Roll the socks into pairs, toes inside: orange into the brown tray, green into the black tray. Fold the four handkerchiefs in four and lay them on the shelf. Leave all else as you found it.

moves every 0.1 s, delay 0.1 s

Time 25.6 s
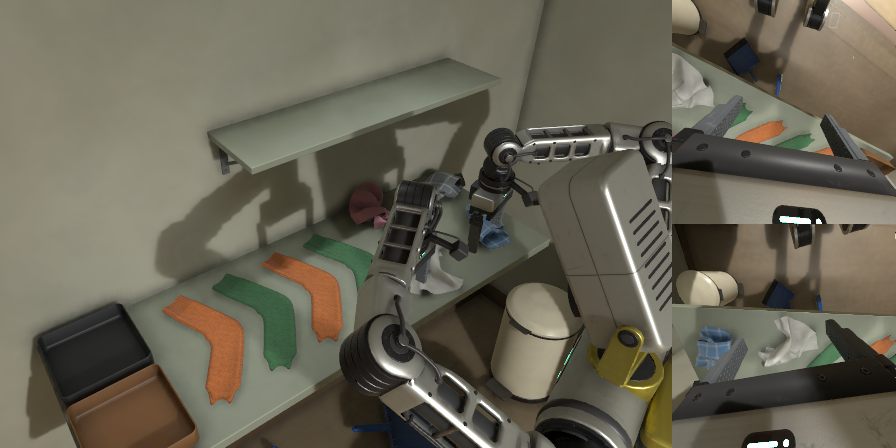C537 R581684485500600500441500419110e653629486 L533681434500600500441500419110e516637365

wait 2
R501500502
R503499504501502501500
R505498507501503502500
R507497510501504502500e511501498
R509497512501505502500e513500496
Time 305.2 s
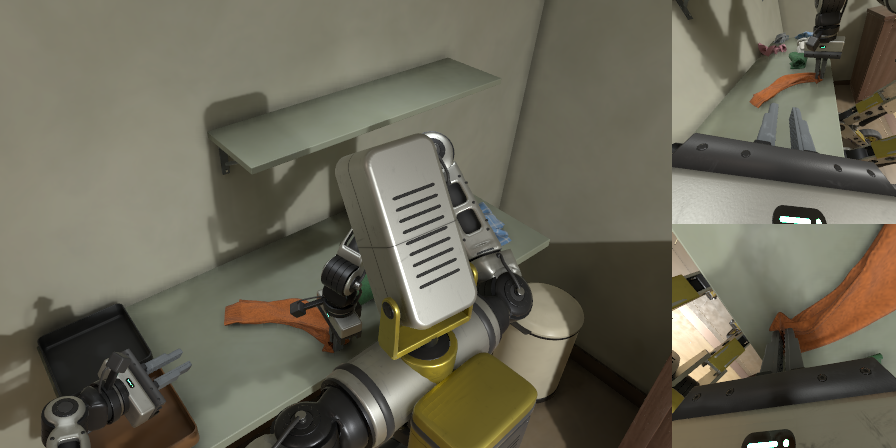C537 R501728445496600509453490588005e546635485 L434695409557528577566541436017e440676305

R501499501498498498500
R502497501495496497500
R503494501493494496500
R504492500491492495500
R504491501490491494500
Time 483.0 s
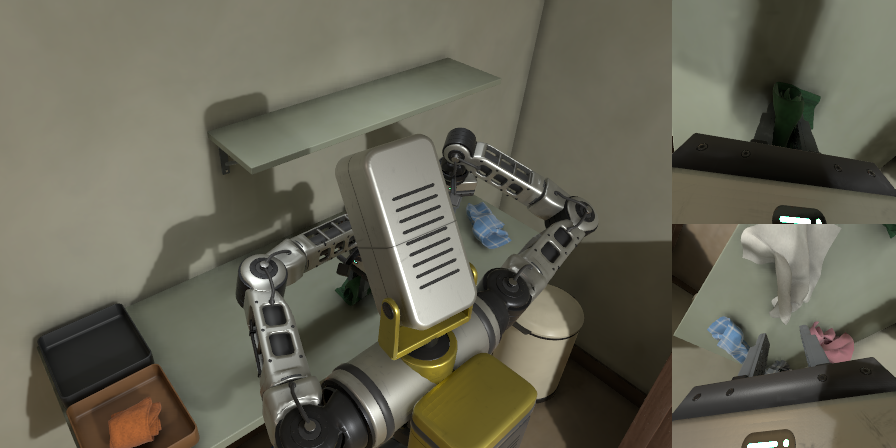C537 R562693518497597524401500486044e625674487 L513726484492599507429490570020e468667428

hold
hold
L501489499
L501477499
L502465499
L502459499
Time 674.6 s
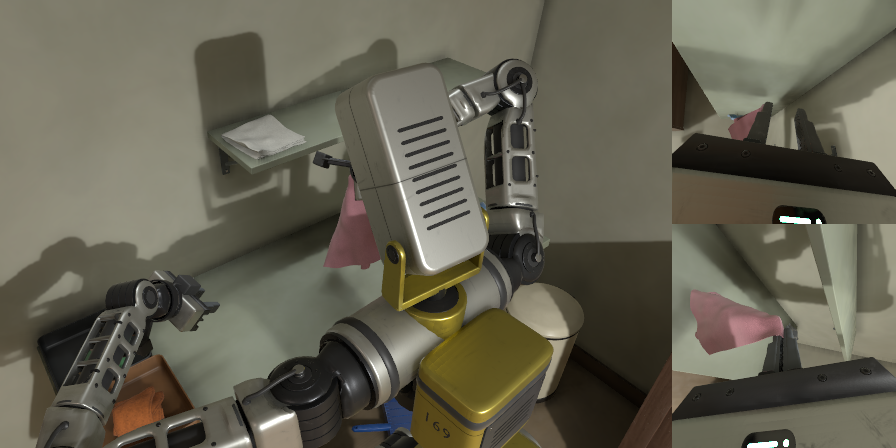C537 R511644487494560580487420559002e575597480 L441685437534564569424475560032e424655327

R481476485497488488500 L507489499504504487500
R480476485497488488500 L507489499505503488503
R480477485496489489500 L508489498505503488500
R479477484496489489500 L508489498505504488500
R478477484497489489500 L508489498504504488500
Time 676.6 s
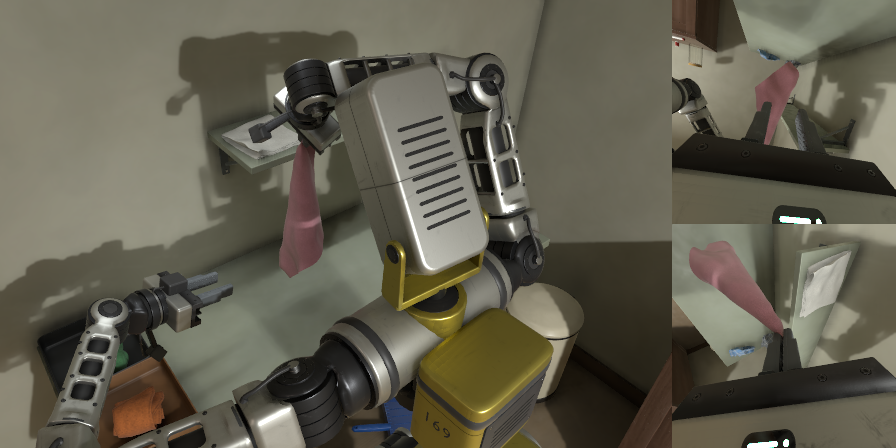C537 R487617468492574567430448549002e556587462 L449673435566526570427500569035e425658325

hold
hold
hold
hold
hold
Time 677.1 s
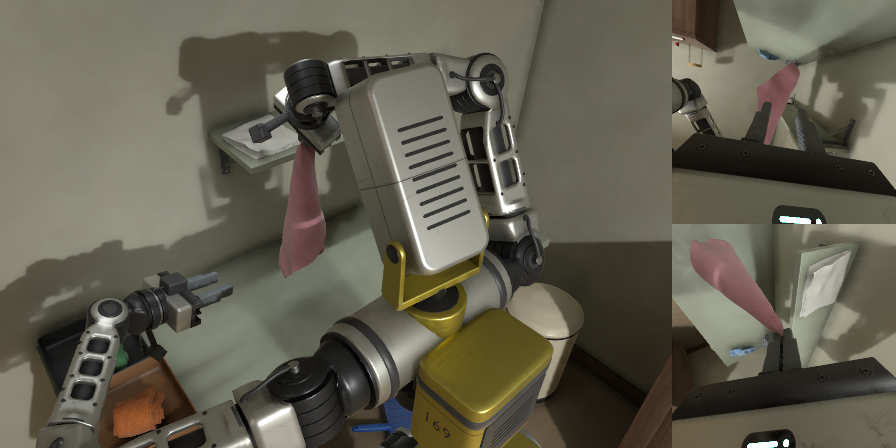C537 R487617468492574567430448549002e556587462 L449673435566526570427500569035e425658325

hold
hold
hold
hold
hold
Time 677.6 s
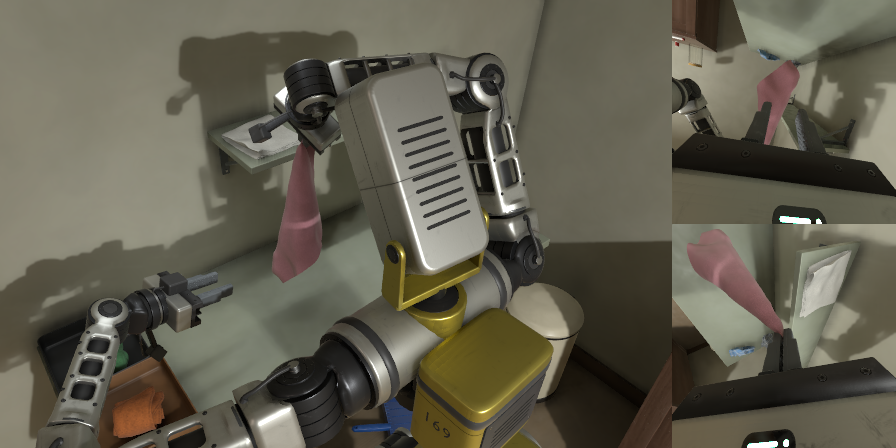C537 R487617468492574567430448549002e556587462 L449673435566526570427500569035e425658325

hold
hold
hold
hold
hold
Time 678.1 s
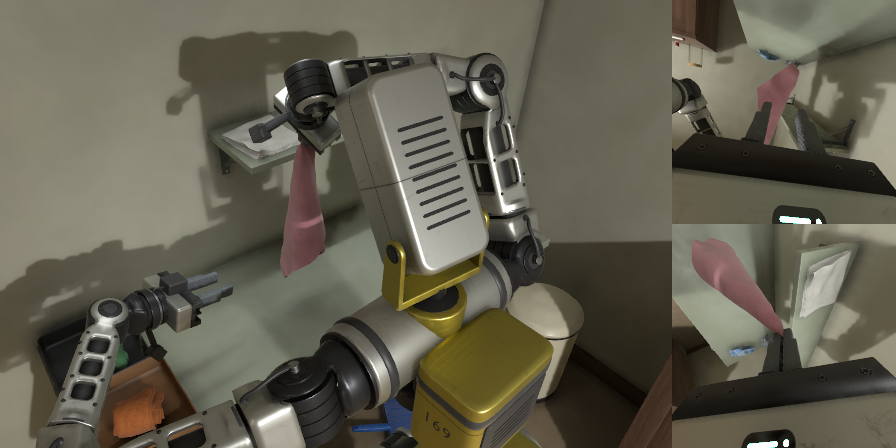C537 R487617468492574567430448549002e556587462 L449673435566526570427500569035e425658325

hold
hold
hold
hold
hold
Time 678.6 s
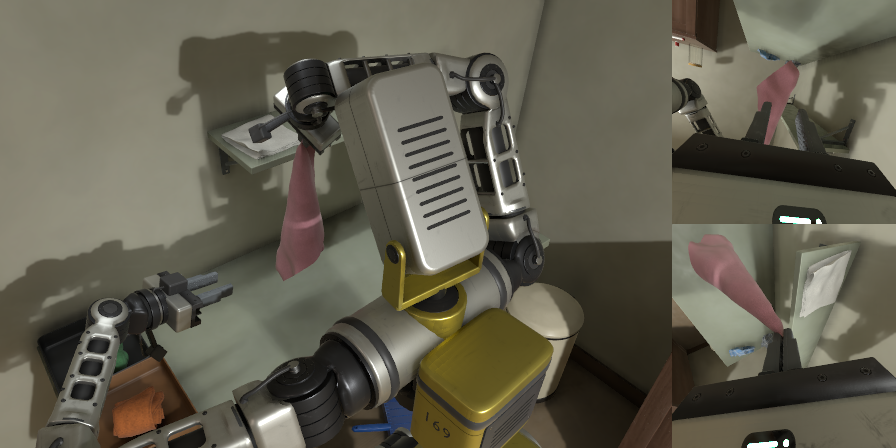C537 R487617468492574567430448549002e556587462 L449673435566526570427500569035e425658325

hold
hold
hold
hold
hold
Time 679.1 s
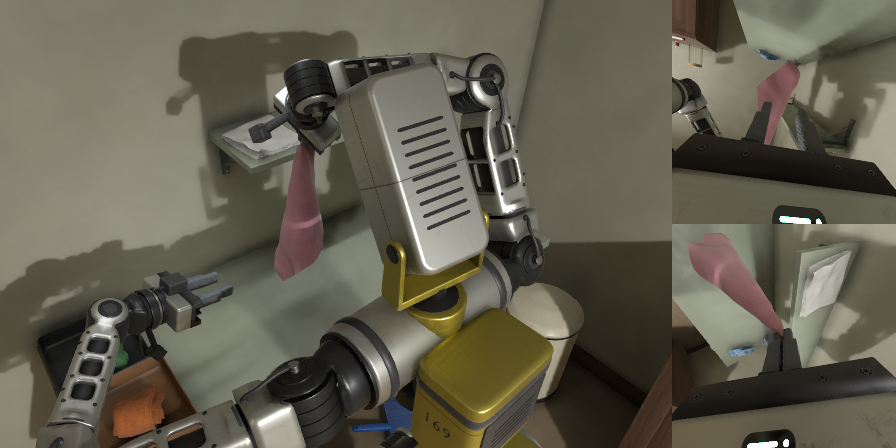C537 R487617468492574567430448549002e556587462 L449673435566526570427500569035e425658325

hold
hold
hold
hold
hold
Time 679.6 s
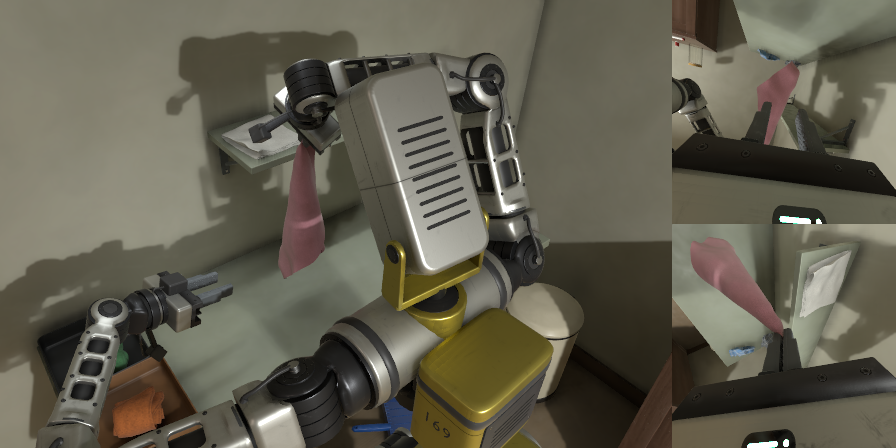C537 R487617468492574567430448549002e556587462 L449673435566526570427500569035e425658325

hold
hold
hold
hold
hold
hold
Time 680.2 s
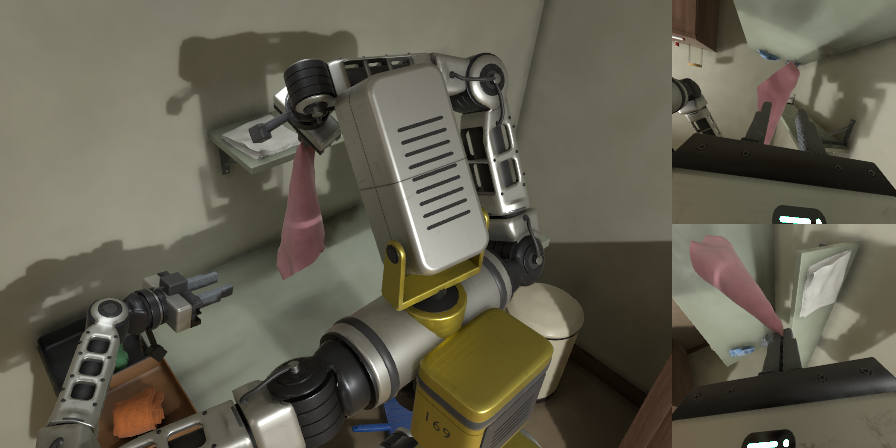C537 R487617468492574567430448549002e556587462 L449673435566526570427500569035e425658325

hold
hold
hold
R500501500499503500500
R500502500498506501500
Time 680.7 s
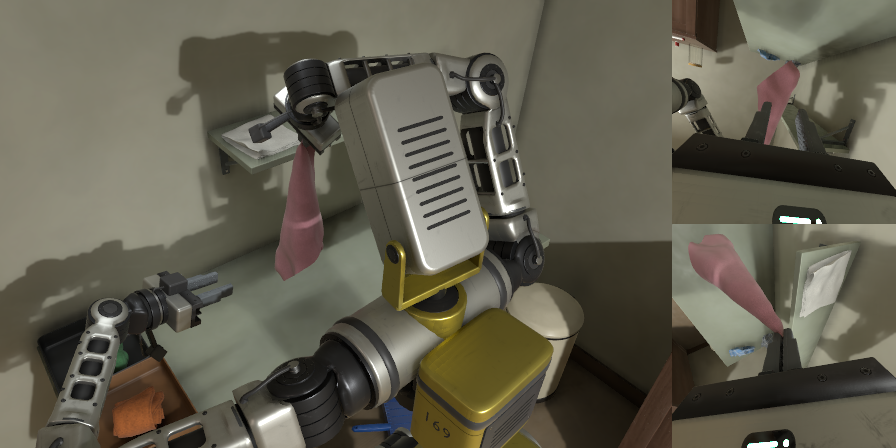C537 R487617468492574567431448550002e556587461 L449673435566526570427500569035e425658325

R500504500497510501500
R501505501496513502500
R501506501496513502500
R501506501496513502500e494499491
R501505500496514502500e496496487
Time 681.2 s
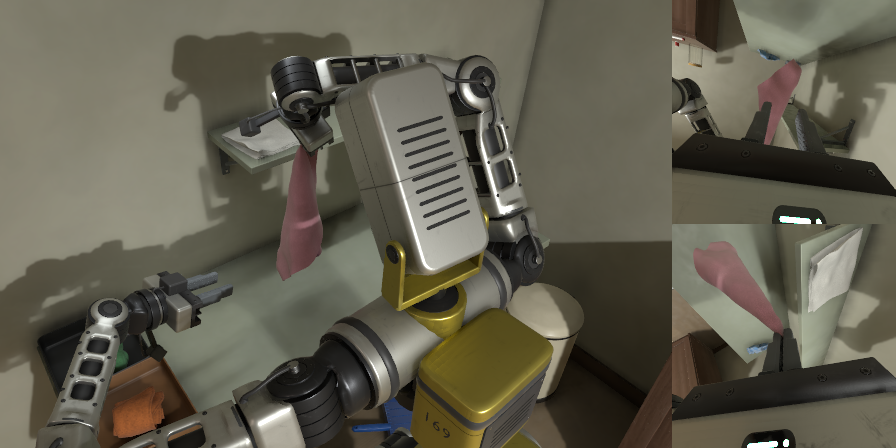C537 R488620468505579561447450568002e552588459 L449673435566526570427500569035e425658325

R501504500497514503500e494498492
R501505501497514503500e493501497
R501506501496514502500
R500506500496514502500
R500506500496514503500e494501496
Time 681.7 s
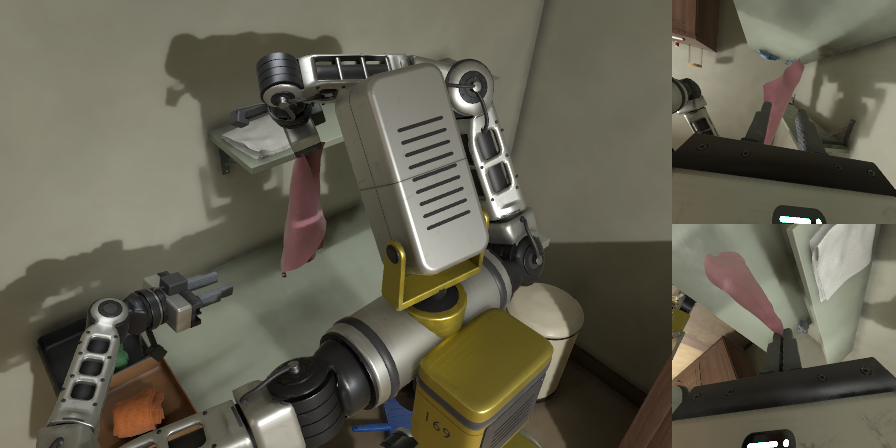C537 R488622469516583554468453582002e548588457 L449673435566526570427500569035e425658325

R501505501496514503500e496499492
R501505500496513502500e496500495
R501505500496513502500
R501505501496514502500
R501506501496514502500
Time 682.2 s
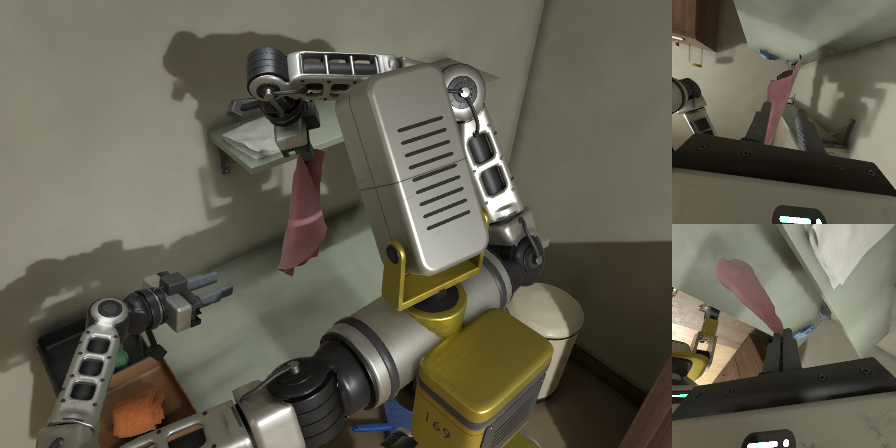C537 R488625469525588542493459591002e545589455 L449673435566526570427500569035e425658325

R501506501496514503500
R501505501496514503500
R501505501496514502500
R500505500497514502500
R500505500497514502500
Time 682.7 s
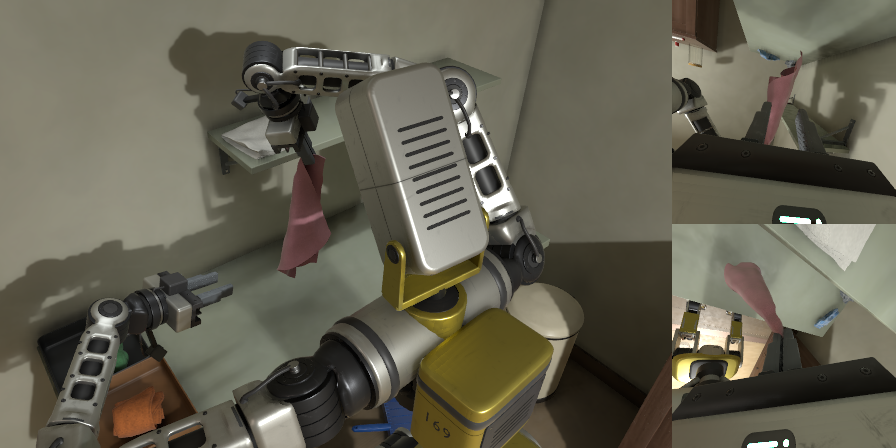C537 R489629469530592526522467592002e543591458 L449673435566526570427500569035e425658325

R501506500496514502500
R501506501496513502500
R501504501497511502500
R500502501498508502500
R500501500
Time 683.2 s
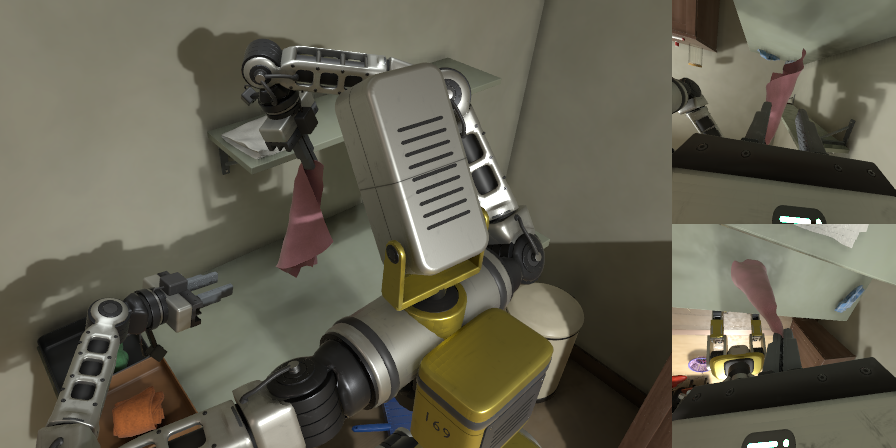C537 R489631469532594514542473587002e543593461 L449673435566526570427500569035e425658325

hold
hold
hold
hold
hold
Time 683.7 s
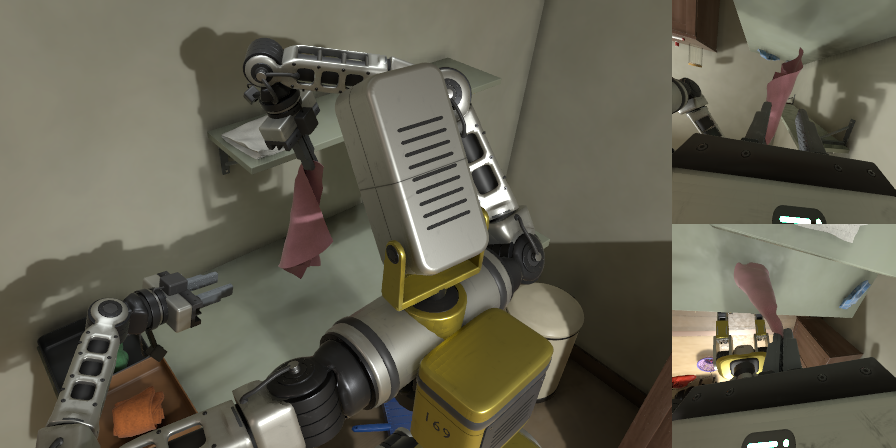C537 R489631469531594513544474586002e543593461 L449673435566526570427500569035e425658325

hold
hold
hold
hold
hold
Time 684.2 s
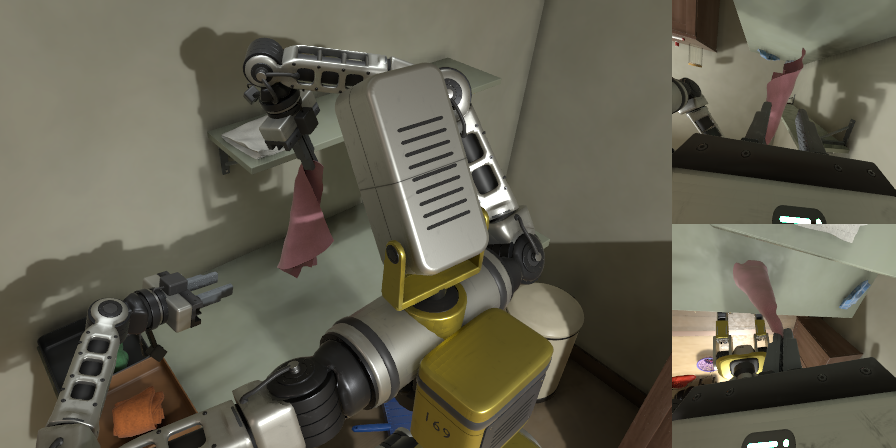C537 R489631469531594513544473586002e543593461 L449673435566526570427500569035e425658325

hold
hold
hold
hold
hold
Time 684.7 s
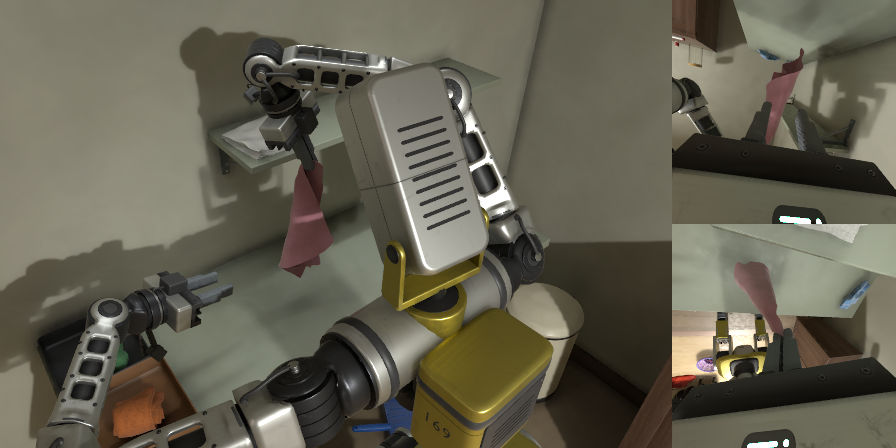C537 R489631469531594513544473586002e543593461 L449673435566526570427500569035e425658325

hold
hold
hold
hold
hold
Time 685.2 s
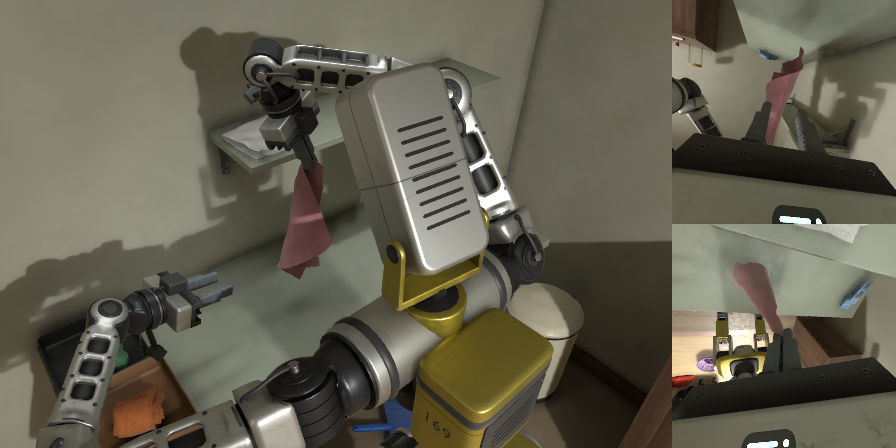C537 R489631469531594513544473586002e543593461 L449673435566526570427500569035e425658325

hold
hold
hold
hold
hold
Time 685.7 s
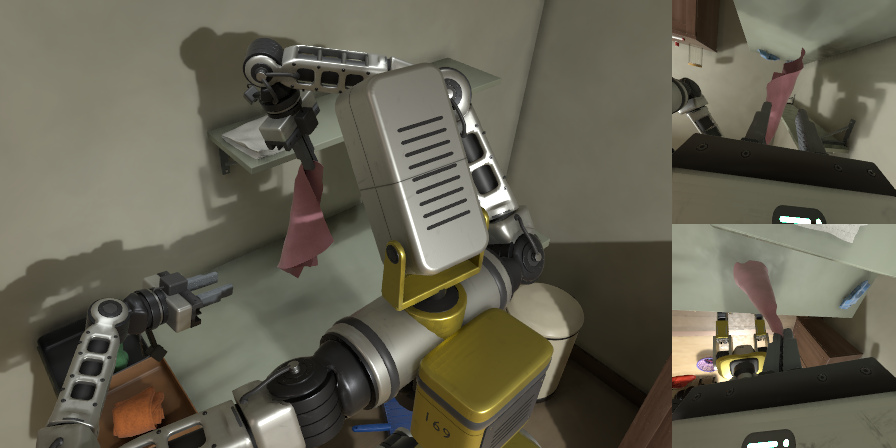C537 R489631469531594513544473586002e543593461 L449673435566526570427500569035e425658325

hold
hold
hold
R500500501499504500500e499499497
R501500501499509500500e499499496
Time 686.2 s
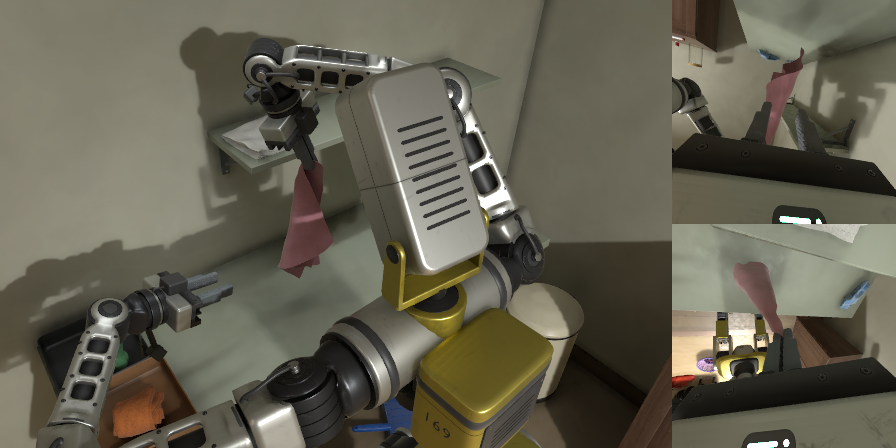C537 R489631470532594512546474585002e543592460 L449673435566526570427500569035e425658325

R501500501500513500500
R502501502500516500500e499499496
R502501502500517501500
R502500502500517501500e499499496
R502500503500518500500
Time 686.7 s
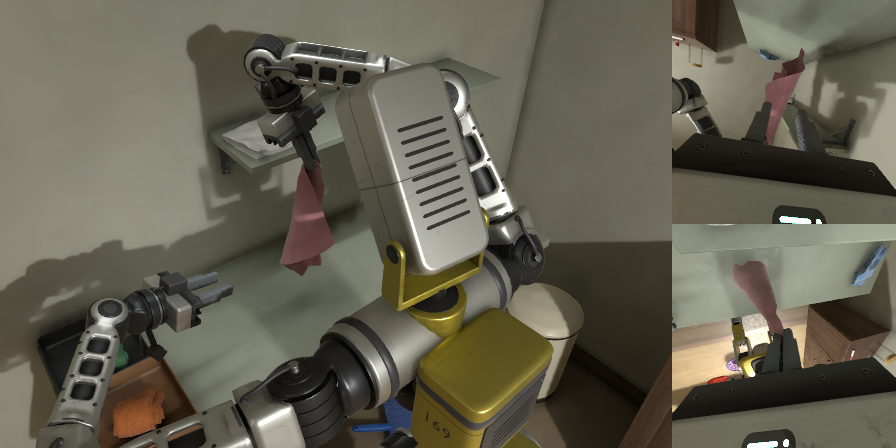C537 R490632471533594502569475568002e542592459 L449673435566526570427500569035e425658325

R501500502500518500500
R501501502500517500500e500499499
R502501502500517500500
R501500502501518500500
R501500503500518500500
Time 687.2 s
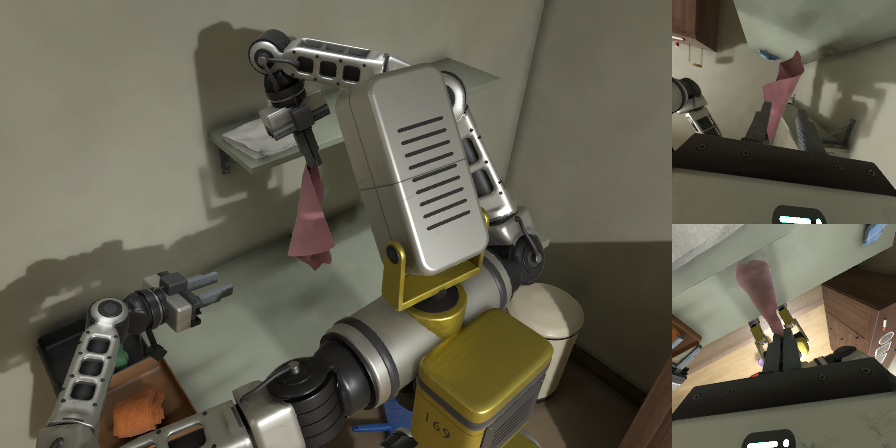C537 R491632472532594491588474541002e542592459 L449673435566526570427500569035e425658325

R502500503500517500500e505502510
R502500502500517500500e507503513
R501500502500517501500e507503512
R501500502500518501500e507503511
R501500502500518500500e508503512
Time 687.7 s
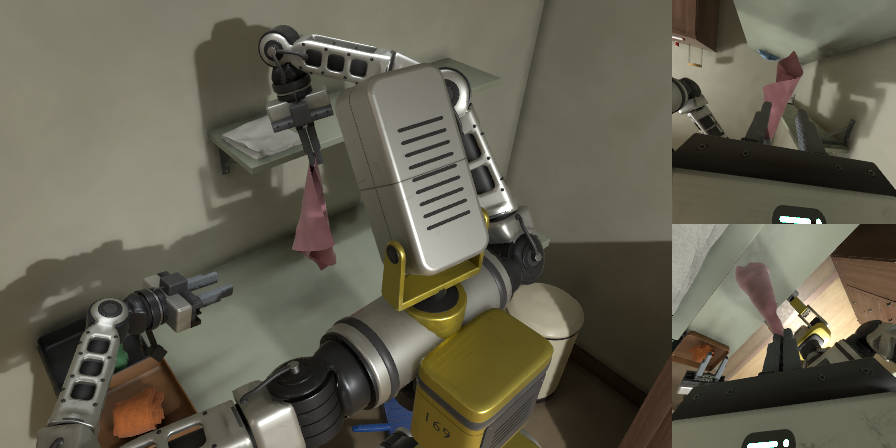C537 R492632473526595481596475509002e546593465 L449673435566526570427500569035e425658325

R501500502500517500500
R501500502500517500500e508502510
R501500502501518500500e510504512
R501500503501518500500
R501500503500517500500e509501507
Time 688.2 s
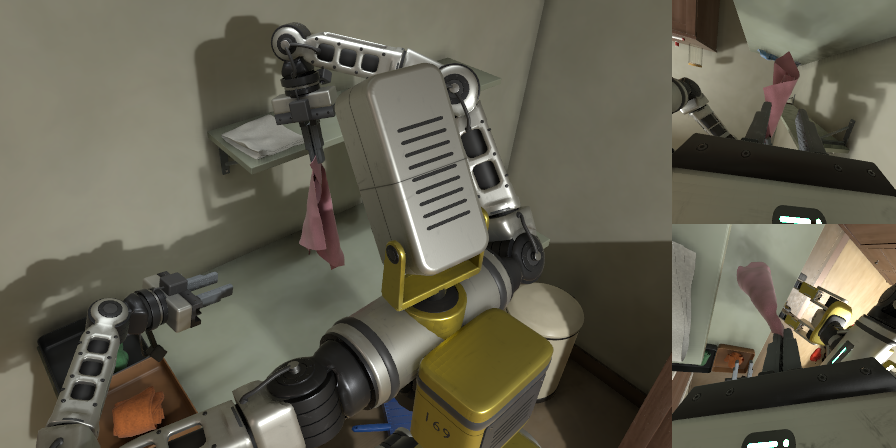C537 R492632475518595474593475473002e550595470 L449673435566526570427500569035e425658325

R501500502500517500500
R501500503500518500500e511502508
R501499502500518501500
R501500502500517500500e511501507
R500500502501517500500
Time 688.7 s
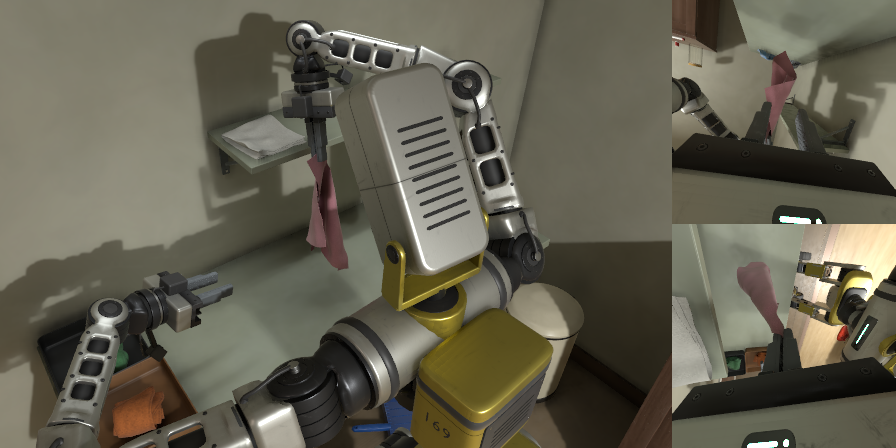C537 R493632476509595470581476446002e556595474 L449673435566526570427500569035e425658325

R500501502500517500500e511500504
R501500502500517500500
R501499502500518500500e512500504
R501499501500518500500
R501500502500517500500e512500503
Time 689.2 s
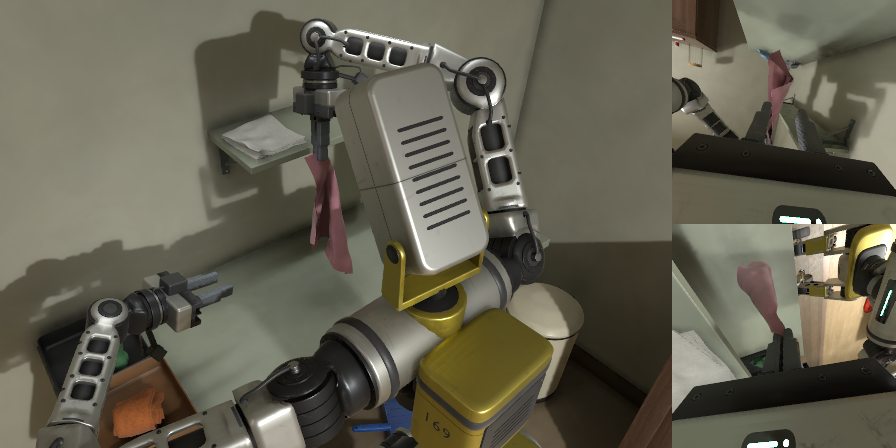C537 R493632477498595469558476422002e562595476 L449673435566526570427500569035e425658325

R500500502500517500500
R500500502500518500500
R501500501500518500500
R501500502500517500500e512498499
R501500502500517500500e511501502
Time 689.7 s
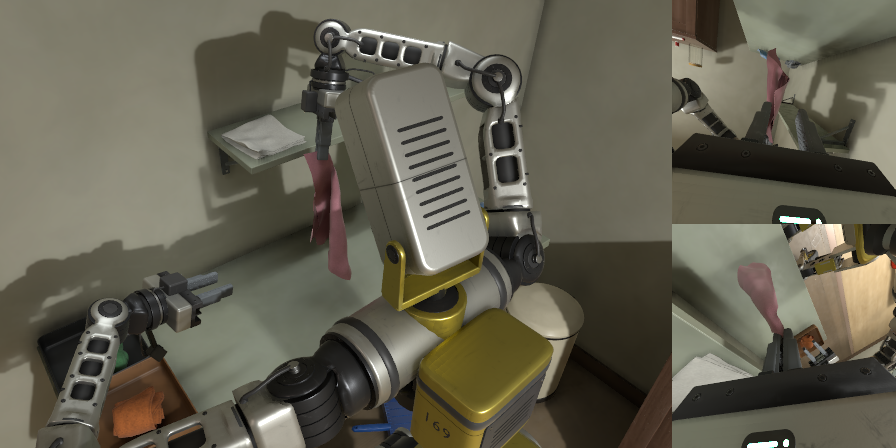C537 R493632478488595472529476407002e569593476 L449673435566526570427500569035e425658325

R500500502500517500500
R500499501500514500500
R500499500500509500500
R500500500500505500500
hold
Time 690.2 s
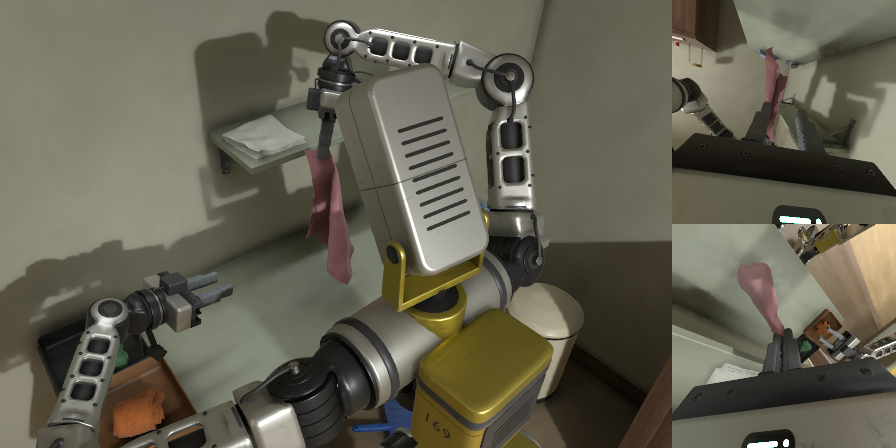C537 R493632478482595475508476403002e572593475 L449673435566526570427500569035e425658325

hold
hold
hold
hold
hold
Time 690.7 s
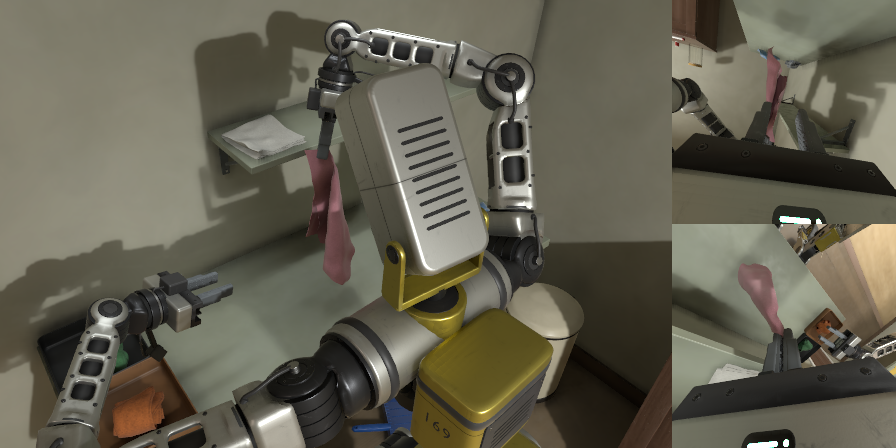C537 R493632478482595475508476403002e572593475 L449673435566526570427500569035e425658325

hold
hold
hold
hold
hold
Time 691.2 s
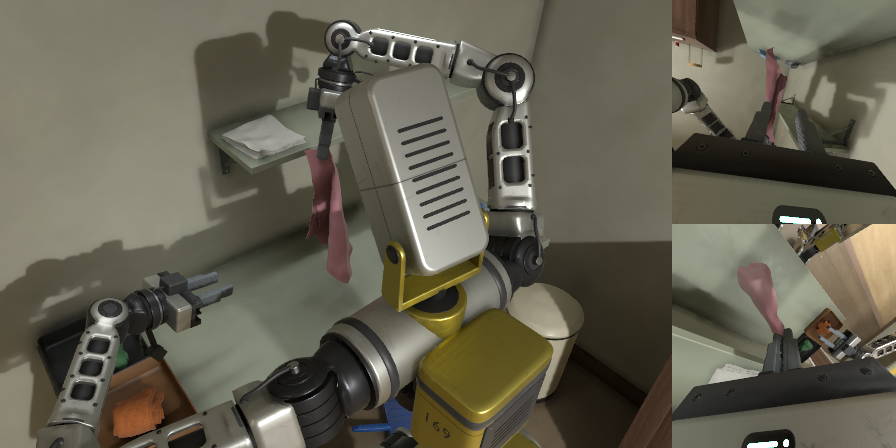C537 R493632478482595475508476403002e572593475 L449673435566526570427500569035e425658325

hold
hold
hold
hold
hold
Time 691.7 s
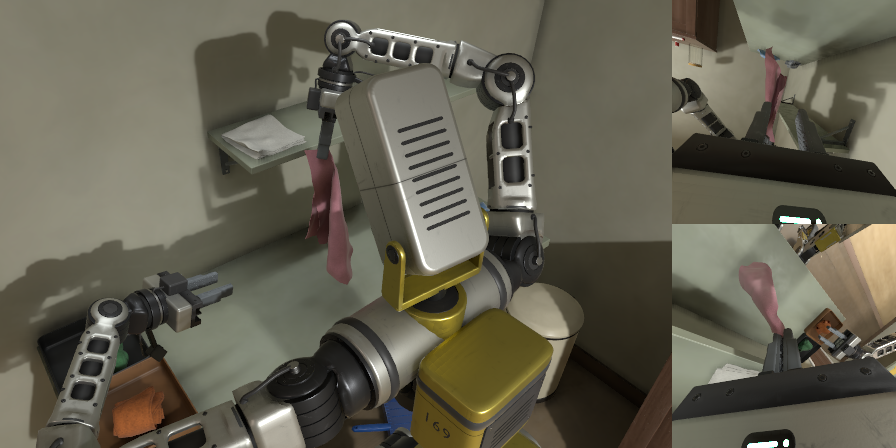C537 R493632478482595475508476403002e572593475 L449673435566526570427500569035e425658325

hold
hold
hold
hold
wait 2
L506500505
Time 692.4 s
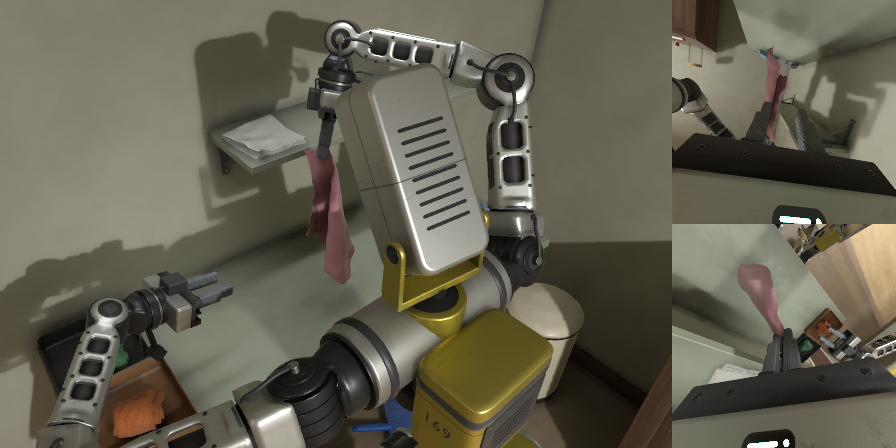C537 R493632478482595475508476403002e572593475 L449673435566526570427500569035e425658325

L512500512499499500497
L517499519499498501500
L521499523498497502500e492498520
L524500525498497502500
L524499525498497502496
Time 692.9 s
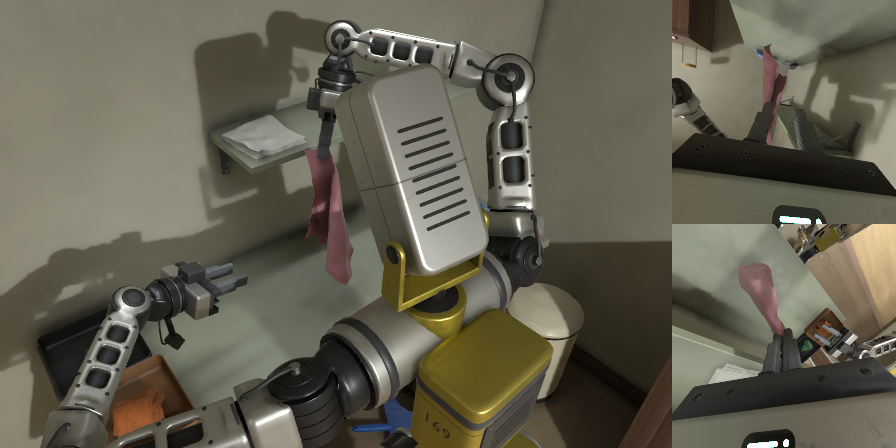C537 R493632478482595475508476403002e572593475 L458673444564529571425500567032e421659334

R500500500 L524499524498498501500
L524499524498498501497
L523500525498497502500
L523500525498497502500
L524499524498497502500e498481533
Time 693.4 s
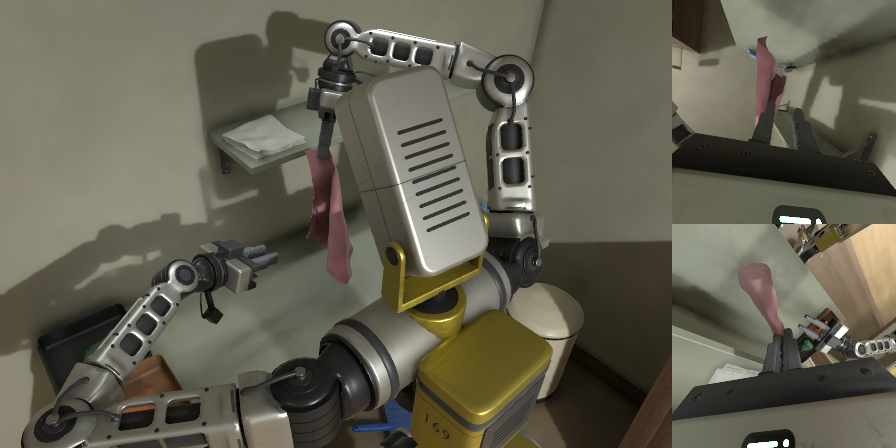C537 R493632478482595475508476403002e572593475 L471673458559534573422500563025e418655351

L523499524498497502497e499476533
L519500519499498501500e501477527
L512501513499498500500e503482520
L505499507
L502499502
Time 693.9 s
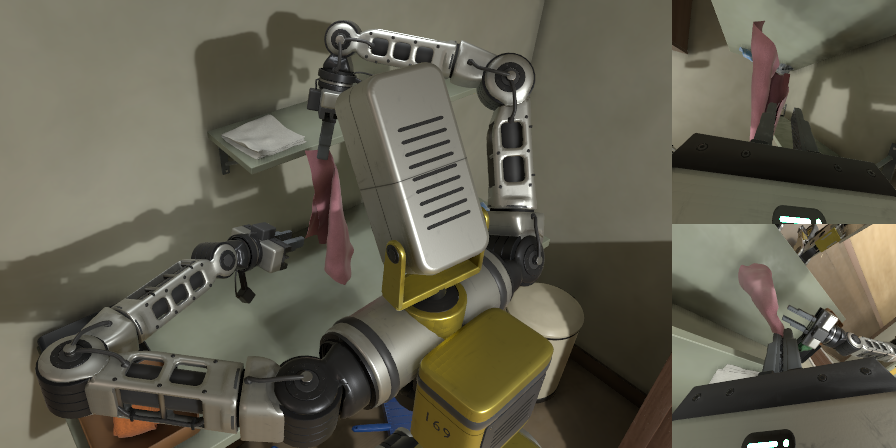C537 R493632478482595475508476403002e572593475 L481672469556537574420500560022e418645364

L500500500
hold
hold
hold
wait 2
L503501502
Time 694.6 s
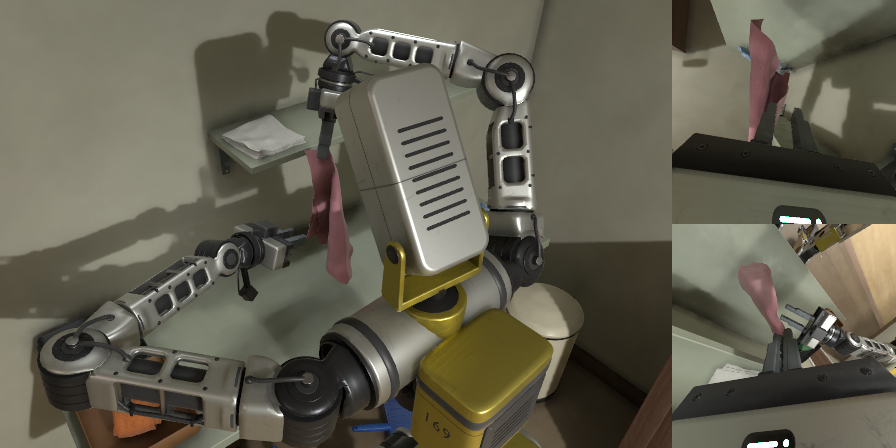C537 R493632478482595475508476403002e572593475 L481672469556537575420500560022e418645364

L506503505
L510504507
L512505509
L512505512
L510505513
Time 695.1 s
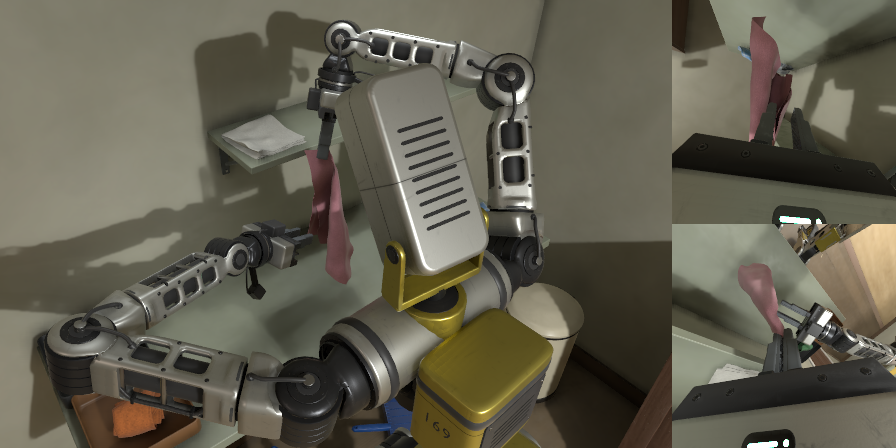C537 R493632478482595475508476403002e572593475 L486674473556537574420500560022e420641372

L507504510
L504503508
hold
L500501501
hold
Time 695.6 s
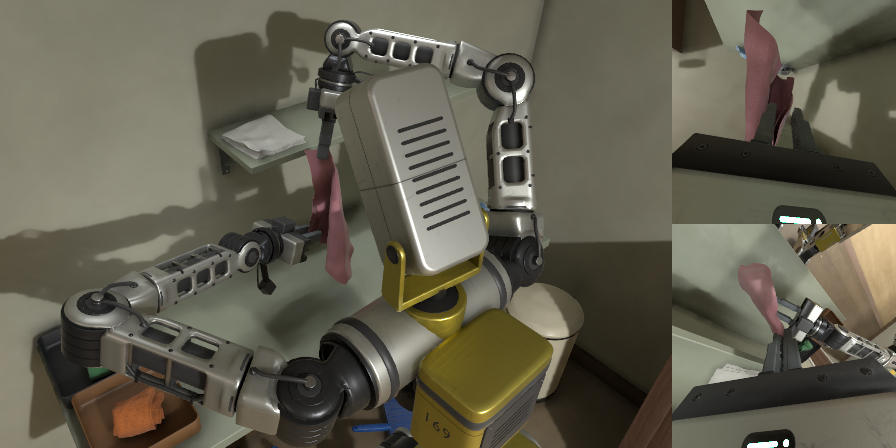C537 R493632478482595475508476403002e572593475 L488676477556537574420500560022e421639376

hold
L500500500500500500478
hold
hold
hold
hold
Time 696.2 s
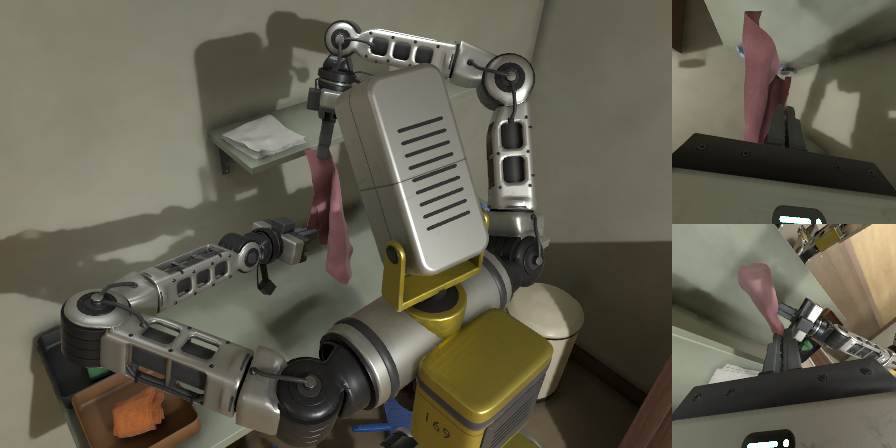C537 R493632478482595475508476403002e572593475 L488676477556537574420500560002e421639376

hold
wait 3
R500500500502497501500 L498500499500500501500
R500501500503492501500 L497500498
R501501499505488502500 L496499496500500501500
R501502499507485503500 L495500495500499502500
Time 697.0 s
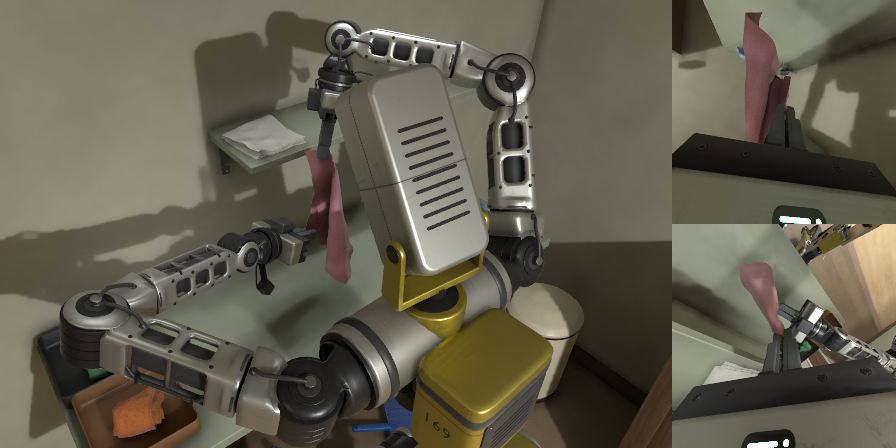C537 R494632478482596477516479404002e572593475 L488676476555537574420499560002e420640375

R501501499507484503500 L494499495500499503500
R500501500507484503500 L494499495500499503500
R500502500507483502500 L493500495500499503500
R501503499507483502500 L493499495499499503500e501491494
R501503499507483502500e501505508 L493499495499499503500
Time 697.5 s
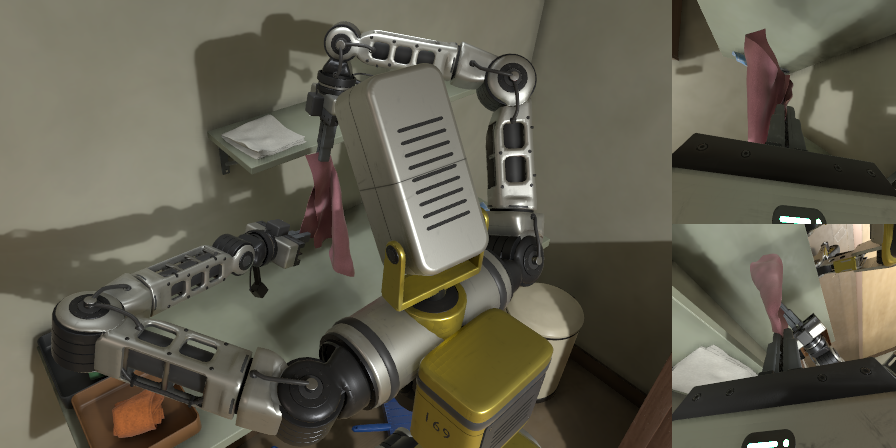C537 R494633478483597484547494412002e573593476 L484676474552540575419495558002e421635371

R500502499507483502500 L494499494500499503500
R500503500507483501500 L493499494500499503500
R500502499507483501500 L493498495500498504500
R500502499507483500500 L493498495500498504500
R501503500507483500500 L493498494500499504500e499499490
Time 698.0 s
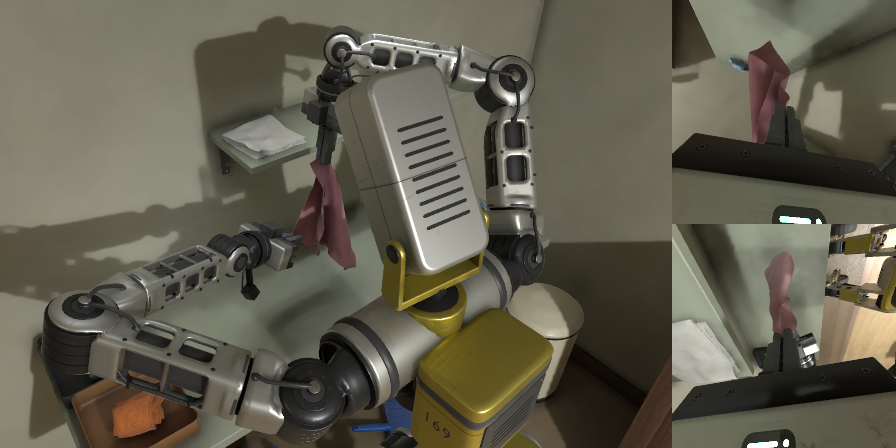C537 R494634477484598492573506432002e573595478 L480675470547544577418490556002e422629367

R500503499506483500500 L492499494500499505500e498504491
R500503499506483499500 L492498494500498505500e499501491
R501503500507483499500 L492497494499498505500
R500503499507483499500 L491497494499498506500
R500504499507484499500 L491497494500498506500
